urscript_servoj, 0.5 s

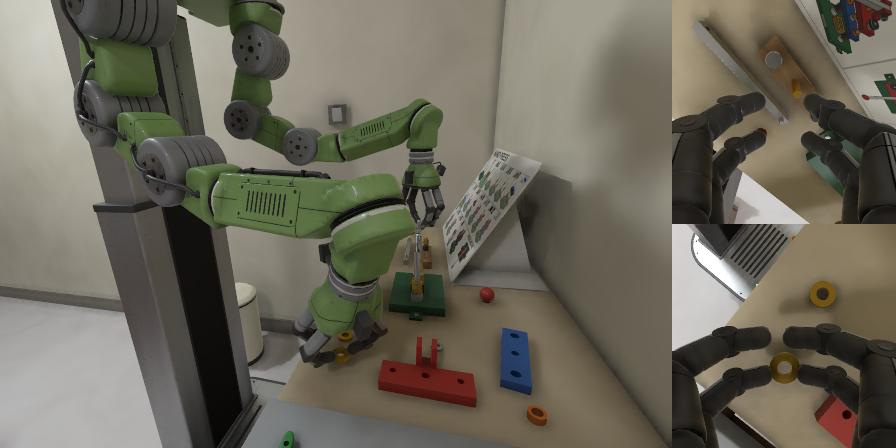R joints 16 -25 72 42 71 -143 2, 378 -221 35, -29 33 -90, 75 66 0, 7, tips 18 -16 128, 18 7 126, -18 18 131, -18 -18 131. L joints 2 -21 73 54 130 134 -91, 478 209 107, 0 0 -100, 78 -63 0, 30, tips 19 23 146, 18 -23 147, -18 -23 146, -18 23 146. Torso joints 737. Base. Camera 513 -601 345, -30 91 -28, 95 29 -6
servoj([0.2809, -0.4289, 1.2571, 0.7259, 1.2410, -2.5010, 0.0279]) # right
rq_move(240) # right
set_thumb([0.018, -0.016, 0.128]) # right
set_index([0.018, 0.007, 0.126]) # right
set_middle([-0.018, 0.018, 0.131]) # right
set_ring([-0.018, -0.018, 0.131]) # right
servoj([0.0300, -0.3703, 1.2752, 0.9432, 2.2705, 2.3471, -1.5805]) # left
rq_move(195) # left
set_thumb([0.019, 0.023, 0.146]) # left
set_index([0.018, -0.023, 0.147]) # left
set_middle([-0.018, -0.023, 0.146]) # left
set_ring([-0.018, 0.023, 0.146]) # left
set_torso([0.737])
set_base([0.000, 0.000, 0.0000])

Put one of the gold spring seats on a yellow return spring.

servoj([0.1667, -0.5761, 1.5848, 0.7186, 1.4080, -2.6241, 0.2772]) # right
set_thumb([0.018, -0.016, 0.129]) # right
set_middle([-0.018, 0.007, 0.126]) # right
set_ring([-0.018, -0.008, 0.126]) # right
servoj([0.0296, -0.3702, 1.2859, 0.9294, 2.2729, 2.3434, -1.5777]) # left
set_middle([-0.018, -0.023, 0.147]) # left
set_ring([-0.018, 0.023, 0.147]) # left
set_torso([0.736])
set_base([0.000, 0.000, -0.0001])
